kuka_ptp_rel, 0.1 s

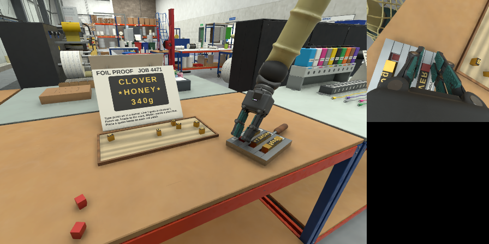R joints 142 35 -16 122 23 -31 33, 517 -372 916, -2 55 -84, 100 4 0, 28. Torso joints 706. Base. Camera 225 105 1210, 72 -55 -43, -61 -80 0

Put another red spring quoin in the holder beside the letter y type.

PTP_REL {A1 0.37, A2 -0.16, A3 -0.22, A4 0.10, A5 -0.02, A6 -0.22, A7 0.08}
